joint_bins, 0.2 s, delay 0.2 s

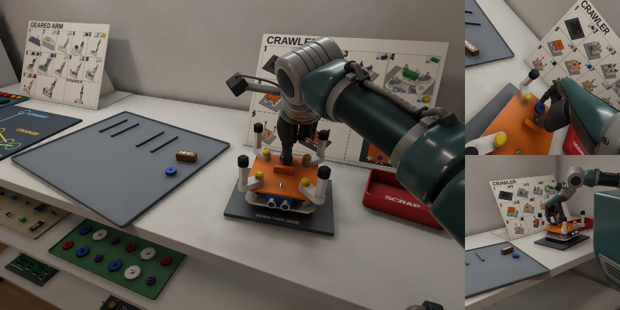R joints 95 32 -84 97 75 -68 35, 590 18 82, 0 -1 -100, 84 55 -1, 17, tips 15 25 124, 15 69 126, 7 45 63, -10 42 56, -22 42 51. Torso joints 554. Camera 171 -230 377, 62 59 -53, 68 -73 -1

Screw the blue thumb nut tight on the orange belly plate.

119 116 143 96 169 105 30 45 128 128 128 128 128 128 128 128 131 128 126 132 129 128 130 128
